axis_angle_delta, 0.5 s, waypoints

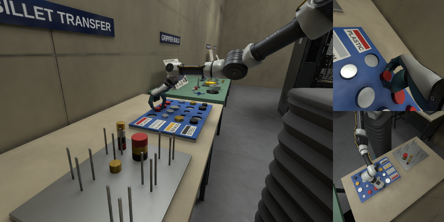R 470 -630 30, 0 0 -100, 100 0 0, 26, tips 15 25 124, 24 66 125, 6 66 125, -10 43 55, -22 42 51. Base. Camera 463 276 339, -5 -94 -34, -100 4 3

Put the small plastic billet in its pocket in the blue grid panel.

position: 0.0 0.0 -0.4; rotation: -0.92 0.28 0.27 0.1; gripper: 1.3; thumb: 0.0 0.0 0.0; index: 0.0 0.1 0.0; ring: 0.0 0.0 0.0; little: 0.0 0.0 0.0
base: 0.0 0.0 0.0
